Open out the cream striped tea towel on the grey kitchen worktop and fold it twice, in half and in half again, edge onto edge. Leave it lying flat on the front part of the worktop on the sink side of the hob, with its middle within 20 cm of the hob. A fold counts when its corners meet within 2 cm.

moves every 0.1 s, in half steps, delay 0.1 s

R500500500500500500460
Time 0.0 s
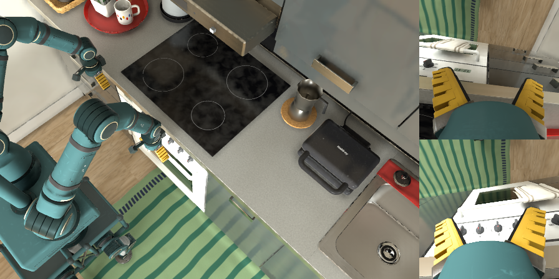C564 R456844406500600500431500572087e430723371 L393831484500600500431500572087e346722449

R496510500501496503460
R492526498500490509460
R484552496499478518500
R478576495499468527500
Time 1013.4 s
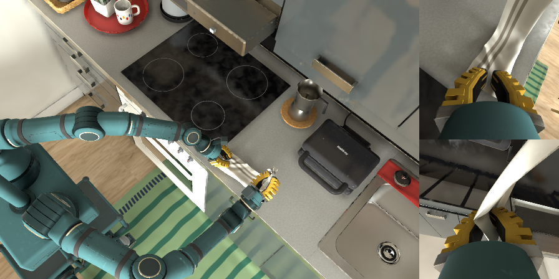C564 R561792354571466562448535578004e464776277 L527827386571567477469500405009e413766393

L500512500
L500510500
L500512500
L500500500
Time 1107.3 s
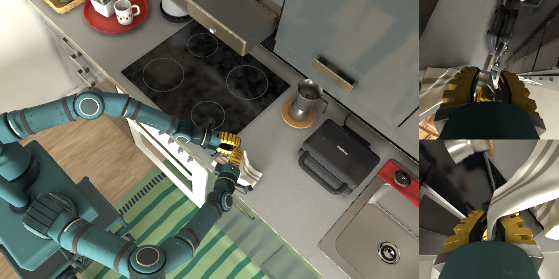C564 R534807383534514593476597494004e465766281 L534812394595522480524403506035e409771415

L519502490500500500500
L514502494
L508502498
L504500500
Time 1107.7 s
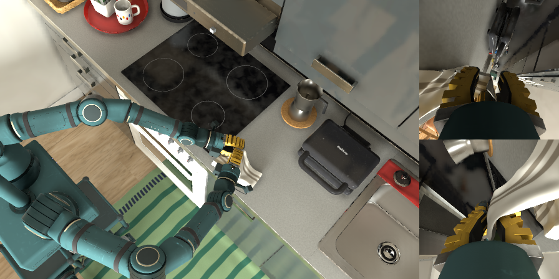C564 R534807383534514593476597494004e465766281 L538812392595522480524403507032e411777412

L502498501
hold
L500498500
hold
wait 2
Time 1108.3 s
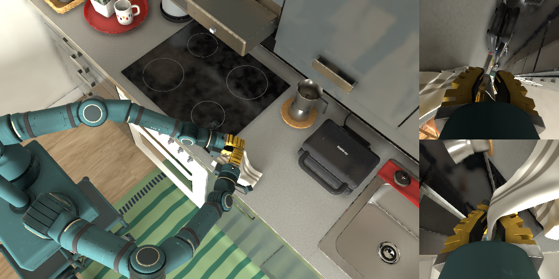C564 R534807383534514593476597494004e465766281 L538812392595522480524403506020e411778412

L500500500500500500480
hold
hold
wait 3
L502498501
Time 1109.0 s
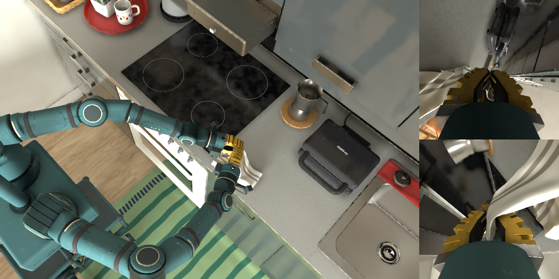C564 R534807383534514593476597494004e465766281 L538812392595522480524403506000e411778412

hold
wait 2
L500498500
hold
hold
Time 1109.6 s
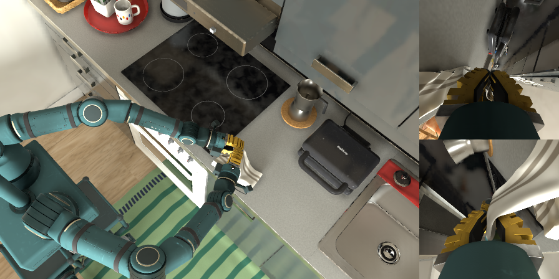C564 R534807383534514593476597494004e465766281 L538812392595522480524403507000e411778412

L500500500
hold
hold
hold
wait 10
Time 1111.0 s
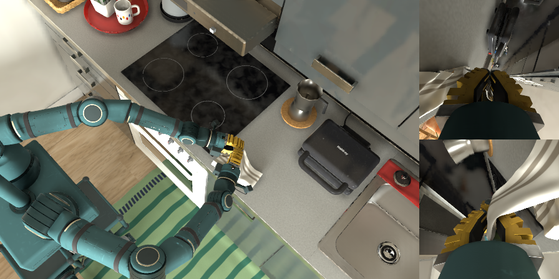C564 R534807383534514593476597494004e465766281 L538811392595522480524403507000e411778412

hold
hold
hold
hold
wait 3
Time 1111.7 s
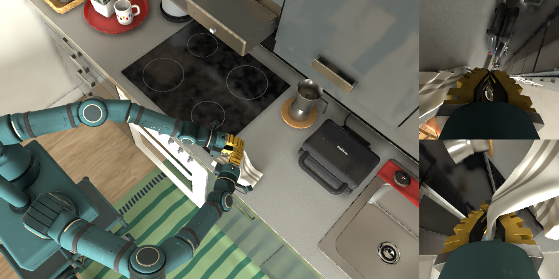C564 R534807383534514593476597494004e465766281 L538811392595522480524403507000e411778412

hold
hold
hold
hold
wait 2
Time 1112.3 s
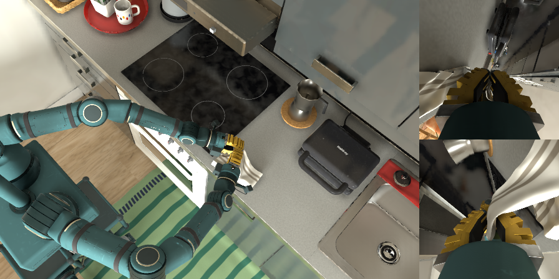C564 R534807383534514593476597494004e465766281 L538811392595522480524403507000e411778412

hold
hold
hold
hold
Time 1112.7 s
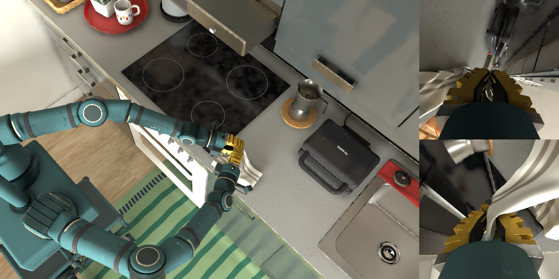C564 R534807383534514593476597494004e465766281 L538811392595522480524403507000e411778412

hold
hold
hold
hold
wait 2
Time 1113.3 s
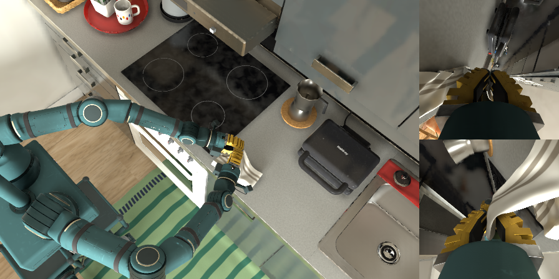C564 R534807383534514593476597494004e465766281 L538811392595522480524403507000e411778412

hold
hold
hold
hold
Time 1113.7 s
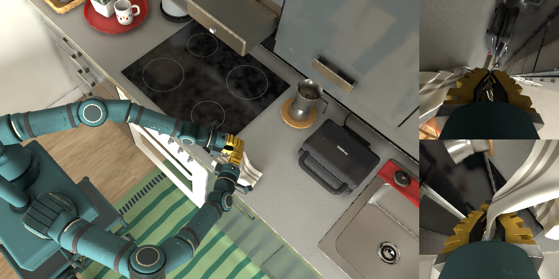C564 R534807383534514593476597494004e465766281 L538811392595522480524403507000e411778412

hold
hold
hold
hold
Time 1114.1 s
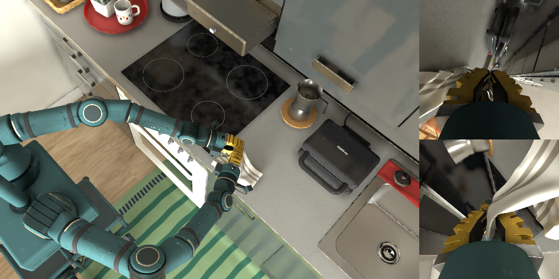C564 R534807383534514593476597494004e465766281 L538811392595522480524403507000e411778412

hold
hold
hold
hold
hold
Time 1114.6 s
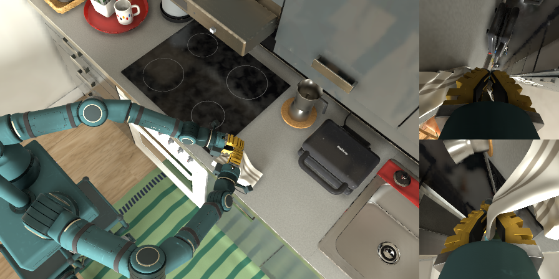C564 R534807383534514593476597494004e465766281 L538811392595522480524403507000e411778412

hold
hold
hold
hold
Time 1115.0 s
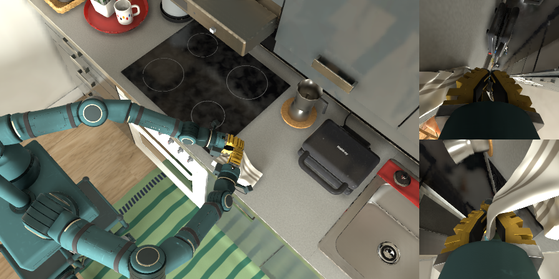C564 R534807383534514593476597494004e465766281 L538811392595522480524403507000e411778412

hold
hold
hold
hold
hold
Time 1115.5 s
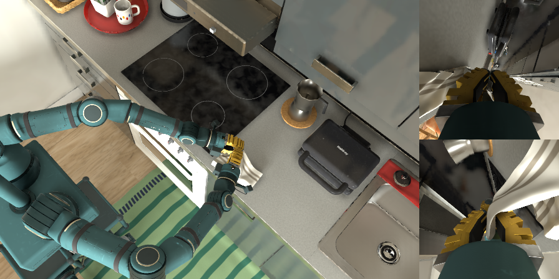C564 R534807383534514593476597494004e465766281 L538811392595522480524403506000e411778412

hold
hold
hold
hold
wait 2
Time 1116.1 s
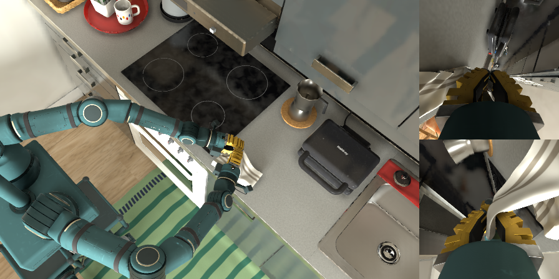C564 R534807383534514593476597494004e465766281 L538811392595522480524403506000e411778412

hold
hold
hold
hold
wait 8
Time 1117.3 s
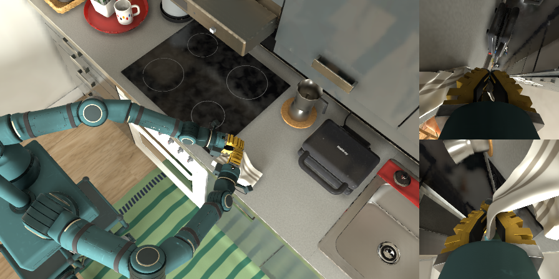C564 R534807383534514593476597494004e465766281 L538811392595522480524403506000e411778412

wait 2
R497502501500502500500 L500502500500502500500
R496504500500504500500 L496504500500504500500
R490508501500508500500 L492510498499508502500
R487510502500510500500 L489510499500510500500
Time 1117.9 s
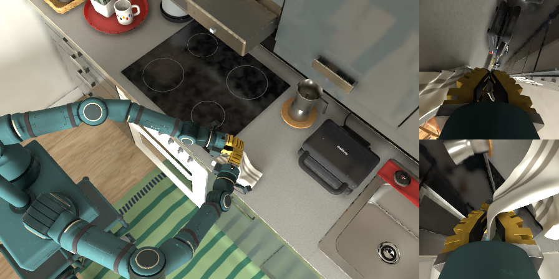C564 R533808383536514592476597494004e465767280 L538812392595523478524403506000e411779413

R485512503500512500500 L487516495500512500500
R483512502500512500500 L487510500500514500500
R482514504500512500500 L487510502500512500500
R483512502500512500500 L487508507501512498500
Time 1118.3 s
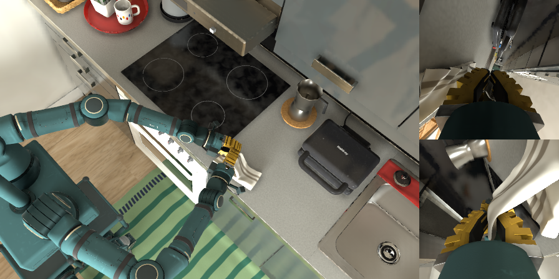C564 R530810384543514589476597496004e462780274 L535814392593523470525403504000e408790419

R487512500500510500500e477606488 L489508499501512498500
R488512498500510500500e483562493 L488514501498512499500
R490512501500510500500e490532497 L491512500498510499500
R489512503502510501500e492526498 L491514500498510499500
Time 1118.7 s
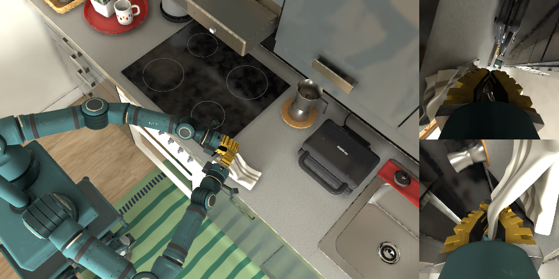C564 R527813384550514586476597498004e458801270 L533817392590523463525403502000e406800422

R490512501500510500500e496516500 L492512498500510500500
R490512501500510500500e496508498 L491512500500510500500
R492508502e496506498 L493508501
R495506502500504500500e499506502 L496506500500504500500
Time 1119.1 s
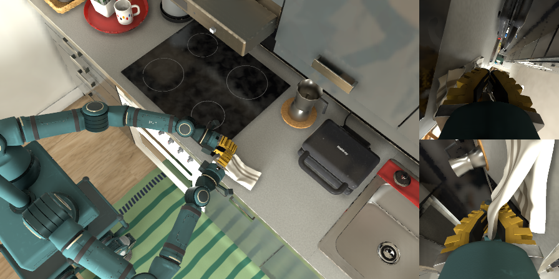C564 R525815384556514582475597500004e457805270 L532819392588522457525403500000e405805422

Re498504499
L500502500
hold
hold
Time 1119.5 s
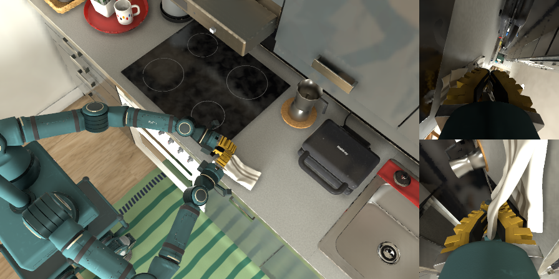C564 R525815384557514581475597500004e457806270 L531820392587522456525403500000e405806421

R500500500
hold
hold
hold
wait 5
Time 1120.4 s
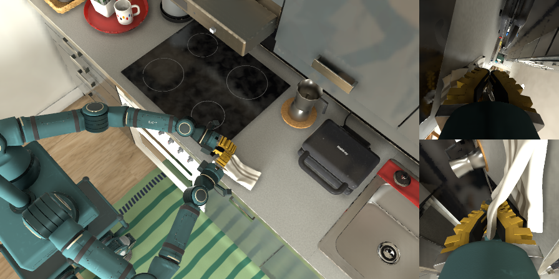C564 R525815384557514581475597500004e457806270 L531820392587522456525403500000e405806421

hold
hold
hold
hold
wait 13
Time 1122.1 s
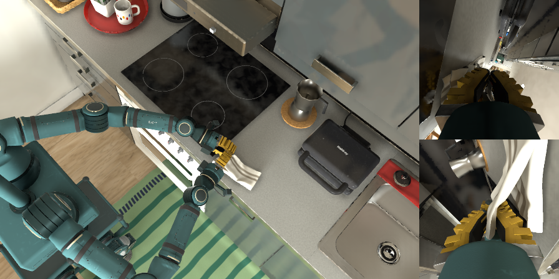C564 R525815384557514581475597500004e457806270 L531820392587522456525403500000e405806421

hold
hold
hold
hold
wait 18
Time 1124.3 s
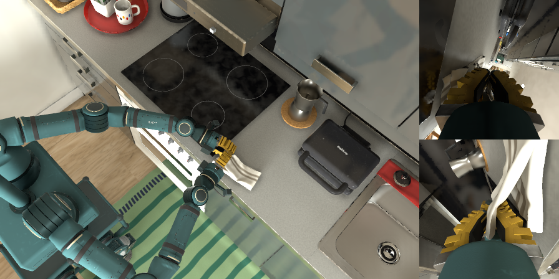C564 R525815384557514581475597500004e457806270 L531820392587522456525403500000e405806421

hold
hold
hold
hold
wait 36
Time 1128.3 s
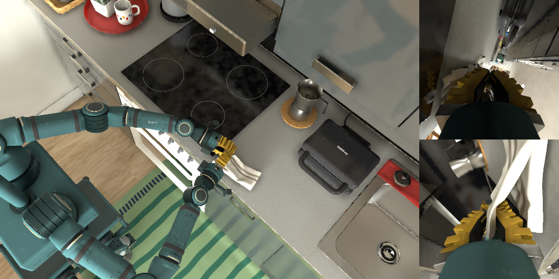C564 R525815384557514581475597500004e457806270 L531820392587522456525403500000e405806421

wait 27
R500500500500500500522
hold
R500498500
hold
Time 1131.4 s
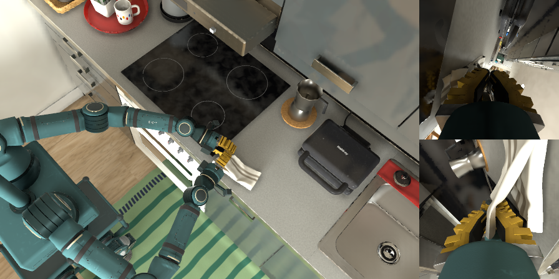C564 R525815384557514581475597500004e457806270 L531820392587522456525403500000e405806421

hold
hold
hold
R500498500
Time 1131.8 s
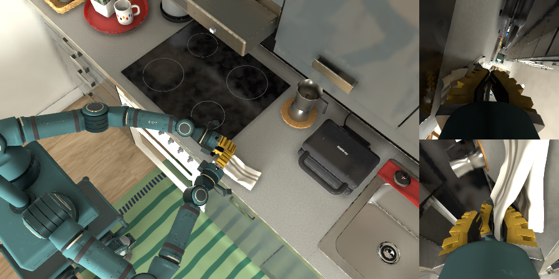C564 R525815384557514581475597500028e457805270 L531820392587522456525403500000e405806421

R500496500
R500496500
R500496500
R500496500
R498496499
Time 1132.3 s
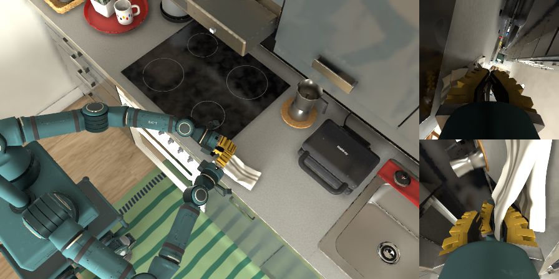C564 R525814384557514581475597500028e457805270 L531820392587522456525403500000e405806421

R495498493
R491498486
R487500482
R484500480
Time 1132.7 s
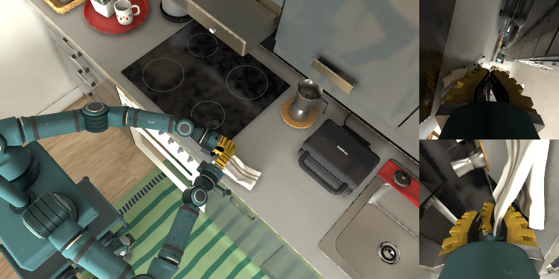C564 R524814383557515581475597500028e456804269 L531820392587522456525403500000e405806421

R485502478
R485502478
R485502478
R483500477500500500512
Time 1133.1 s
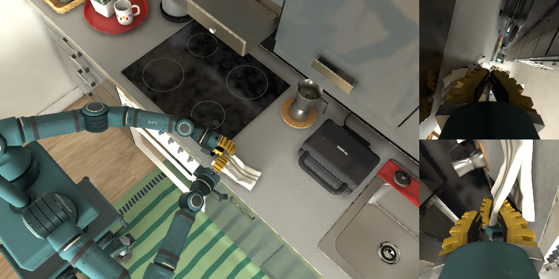C564 R521814379557515581475597500028e453804265 L531820392587522456525403500000e405806421

R485496474500498500500
R486490467500494500500
R487482457499488502500
R487474448498484504500
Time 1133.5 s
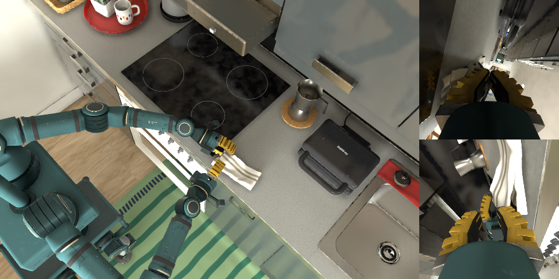C564 R517813373555514582475597500035e449802259 L531820392587522456525403500000e405806421

R487468443498480504500
R487466443496480503500e477372476 Le500500500
R488466441496480503500e476360489
R489464444499482502500e477370501
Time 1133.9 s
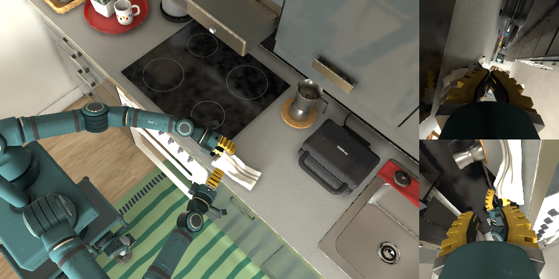C564 R514807362544517588473596495041e444781252 L531820392587522456525403500000e405806421

R490472456499484502500e481406506
R493480467499488502500e486438506
R496492482e494470506
Re500490504
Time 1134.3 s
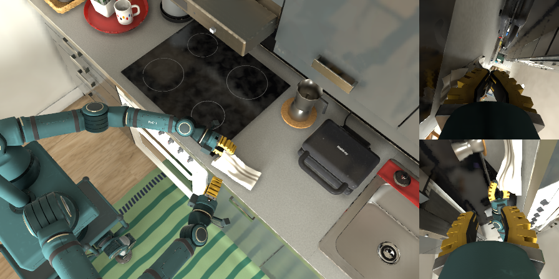C564 R512801352534519592473596491041e440760253 L531820392587522456525403500000e405806421

hold
hold
hold
hold
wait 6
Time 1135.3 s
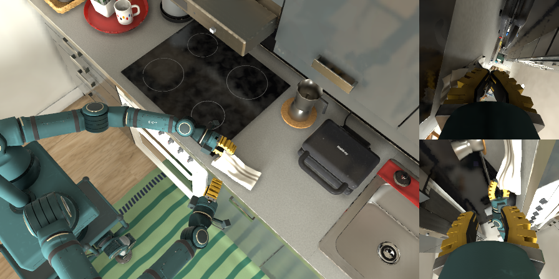C564 R512801351533519592473596491041e439759253 L531820392587522456525403500000e405806421

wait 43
L500496500
L499494497
L497490496
L497486496
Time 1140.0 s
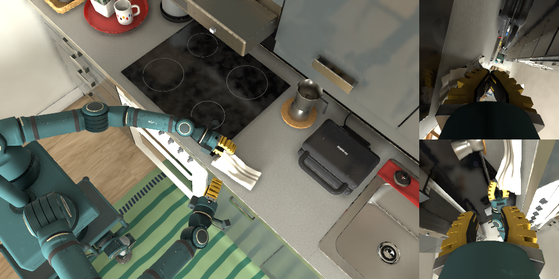C564 R512801351533519592473596491041e439759253 L531819392587522456525403500000e405805422

L496486495
L495490493
L491496491
L491500491
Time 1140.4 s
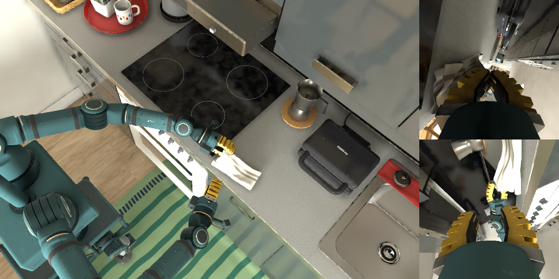C564 R512801351533519592473596491041e439759253 L530817391587522456525403500000e404804424

L492506494
L496510495
L499510497
L500512500
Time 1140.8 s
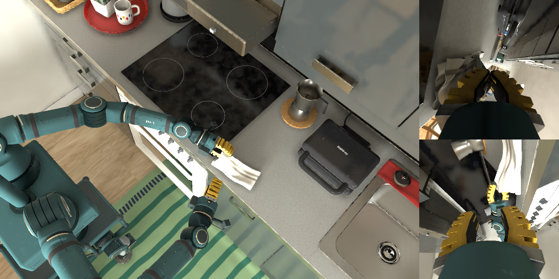C564 R512801351533519592473596491041e439759253 L529817389587522456525403500000e403803426

L500510500
L499506502
hold
L500502500
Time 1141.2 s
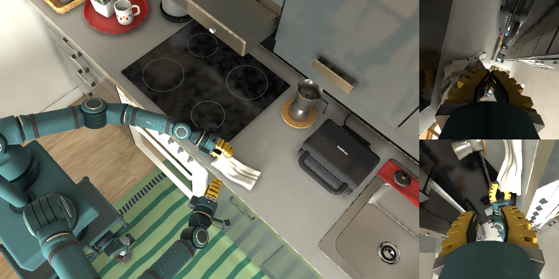C564 R512801351533519592473596491041e439759253 L529819389587522456525403500000e403805425

hold
hold
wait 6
L502500501502500501500
L501502503504502502500
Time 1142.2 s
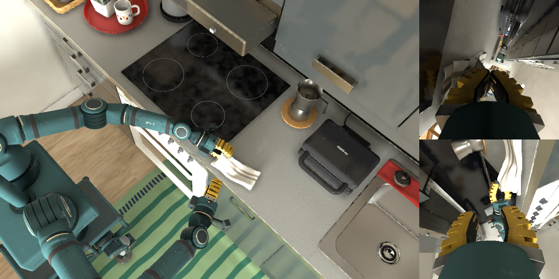C564 R512801351533519592473596491041e439759253 L529820389587522456525403500000e403805425

L501502503505504503500
L501504503507504504500
L503506504510504503500
L502506505512506504500
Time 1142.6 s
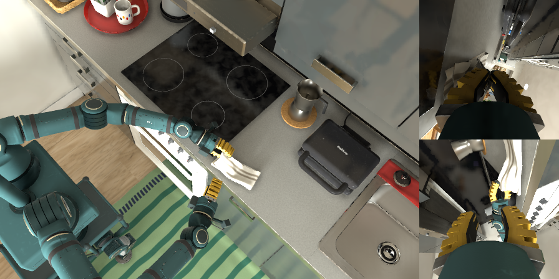C564 R512801351533519592473596491041e439759253 L529820390586526455527404495000e404804424

L503506506512506504500
L502504505512506507500
L502506505512506507500
L502506505510506507500
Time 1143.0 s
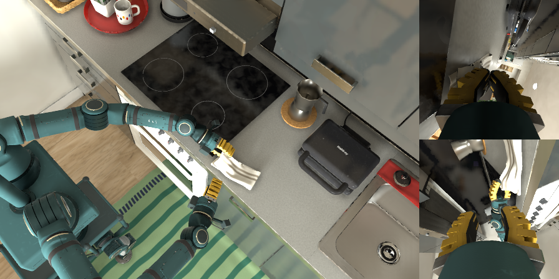C564 R512801351533519592473596491041e439759253 L529821391583533454530406486000e405802422

L502510505507504508500
L503508504506504510500
L502508505508504511500
L501508503506506510500
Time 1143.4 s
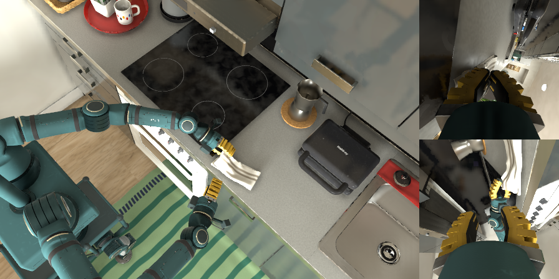C564 R512801351533519592473596491041e439759253 L530823392579540453535408480000e407800419

L501506503505504507500
L501504503
hold
hold
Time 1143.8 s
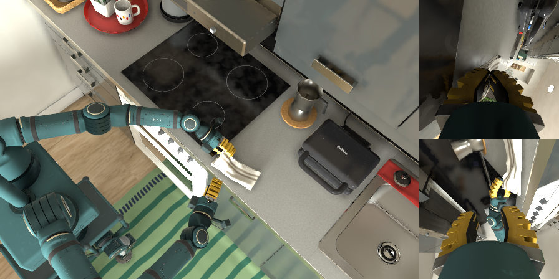C564 R512801351533519592473596491041e439759253 L530824393576545453538411476000e409798415

hold
L500500500500502500512
hold
hold
hold
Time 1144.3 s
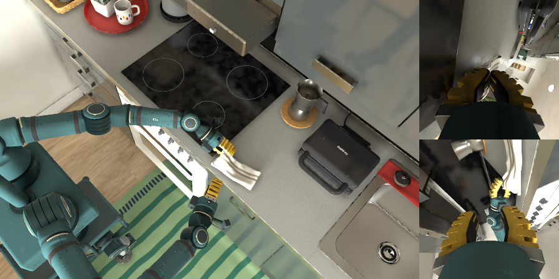C564 R512801351533519592473596491041e439759253 L530824393576545452538411476000e409798415

hold
hold
hold
L500498500
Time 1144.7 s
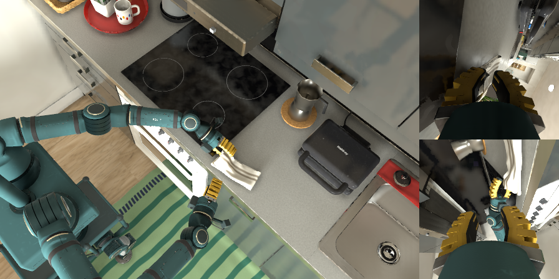C564 R512801351533519592473596491041e439759253 L530824393576545452538411476014e409798415

hold
L500498500
L500498500
hold
L500498500
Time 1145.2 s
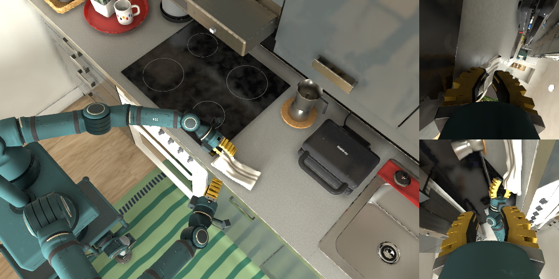C564 R512801351533519592473596491041e439759253 L530824393576545452538411476014e409797415

L499498502
L497498505
L497500510
L496500512
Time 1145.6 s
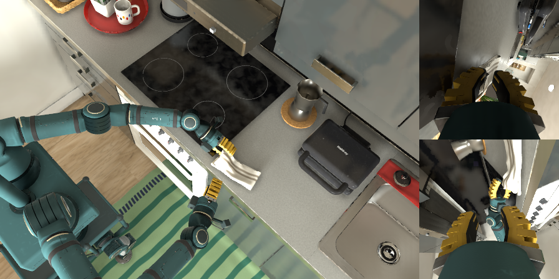C564 R512801351533519592473596491041e439759253 L530823393576545452538411476014e408797416

L496500512
L494500511
L494500511
L496500512
